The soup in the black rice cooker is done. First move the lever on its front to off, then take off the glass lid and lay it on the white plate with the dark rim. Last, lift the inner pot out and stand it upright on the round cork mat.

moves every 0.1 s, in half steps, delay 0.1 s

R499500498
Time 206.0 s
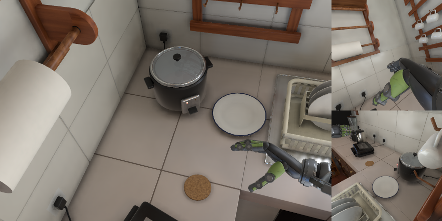C553 R529676333408534481470468590083t516498613i525600610m507602614r489602610l471598591e634702362

hold
Rr499492502l500498501
R499498496r498467499l501481506
Ri501500500r499447479l502457498
Rr500455457l503450477
Rr501479457l503467463
Rr501497473l501489469
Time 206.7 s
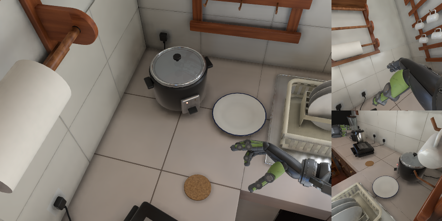C553 R528676332408535481470468590083t516498613i526600610m507602614r487549591l473555589e634702362

Rl500500485
hold
R497500499r500500499
R493506505501502497500
R485514512501506496500
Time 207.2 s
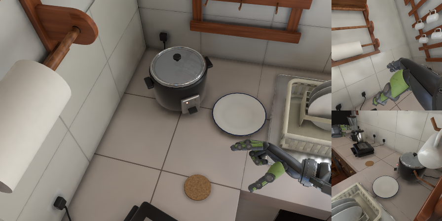C553 R528676333408535482470468590083t516498613i526600610m507602614r488546564l474544558e633702362

R476524523501512491500
R469532534502518489500
R463542545506522485500e483466493
R459550559507528483500e478458491
R462556573511534483500e475454488
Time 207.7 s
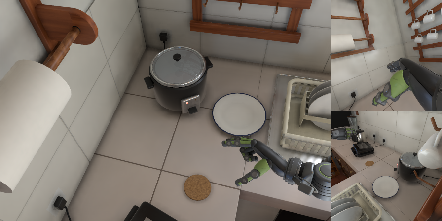C553 R521685342410544496480468593083t516498613i526600610m507602614r488546564l474544558e629695361

R465562588517538481500e469450483
R474558602526542483500e463448479
R485550615535548484500e457446475
R498536623542550486500e453446468
R512512627553550488500e448446461
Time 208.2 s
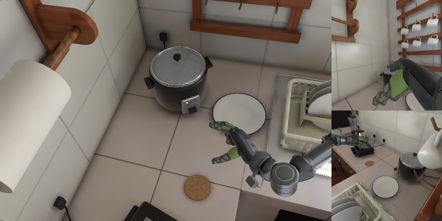C553 R514699366422553533505453588083t516498613i526600610m507602614r488546564l474544558e622684357

R523482623563546493500e446448455
R523450609575534495500e443452450
R500430580583510497500e437458448
R461436541583480488500e435470446
R428466506572454471500e434482449
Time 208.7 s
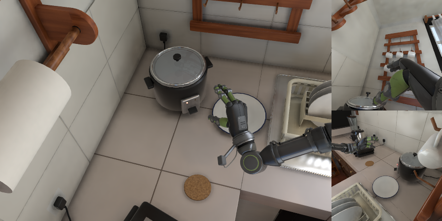C553 R518692398442521579524412541083t516498613i526600610m506602614r488546564l474544558e607671345

R415506481558442453500e439492453
R421536474544444438500e444496456
R435558478536452426500e446500455
R455570486531464419500e451504456
R474572498530478416500e453506455
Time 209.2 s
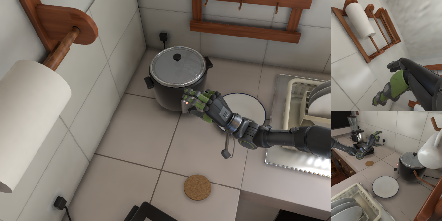C553 R498694395417519553473404493083t516498613i526600610m506602614r488546564l474544558e591669333

R492564513530492416500e456508454
R507548525530502422500e459510455
R518530534531510430500e464514457
R523508536534516440500e469514458
R523488535536520450500e472514461
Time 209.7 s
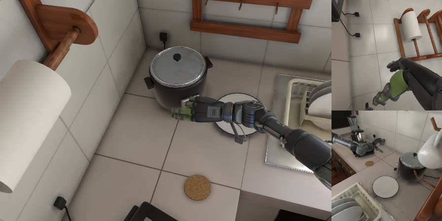C553 R496711400443557558419450469083t516498613i526600610m506602614r488546564l474544558e580672321

R521472531534520459500e477512464
R517464524533518467500e481512469
R512462517529516475500
R508464512526514483500
R506468506519510487500
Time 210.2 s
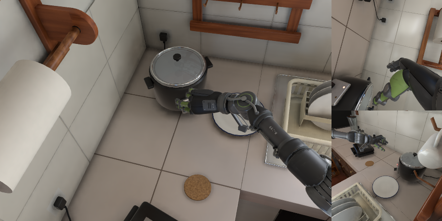C553 R502704409474551582403492475083t516498613i526600610m506602614r488546564l474544558e574675312

R505478502512506492500
hold
R501496497
R501496497503500501500
hold
